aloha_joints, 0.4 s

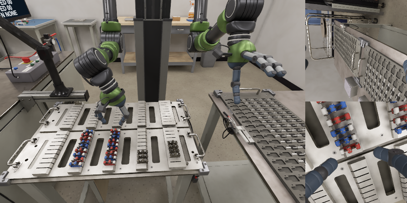R joints 1 12 89 31 -92 105, 559 -197 97, 0 -15 -99, -23 -96 14, 69, tips 0 -34 146, 12 31 147, -12 74 147. L joints 0 14 113 0 -105 0, 671 220 309, 88 0 -47, -47 0 -88, 126, tips 0 75 145, 12 -74 147, -12 -74 147. Torso joints 702. Base. Camera 987 -71 512, -79 6 -61, 6 100 2
[-0.001, 0.245, 1.975, 0.003, -1.832, 0.004, 1.00, 0.000, 0.075, 0.145, 0.012, -0.074, 0.147, -0.012, -0.074, 0.147, 0.024, 0.216, 1.560, 0.533, -1.606, 1.835, 0.55, 0.000, -0.034, 0.146, 0.012, 0.031, 0.147, -0.012, 0.074, 0.147, 0.702, 0.000, 0.000, 0.000]

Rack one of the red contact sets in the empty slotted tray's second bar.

[0.000, 0.250, 1.980, 0.003, -1.842, 0.004, 1.00, 0.000, 0.075, 0.145, 0.012, -0.074, 0.147, -0.012, -0.074, 0.147, 0.024, 0.217, 1.568, 0.534, -1.614, 1.839, 0.55, 0.000, -0.033, 0.146, 0.012, 0.031, 0.147, -0.012, 0.074, 0.147, 0.694, 0.000, 0.000, 0.000]
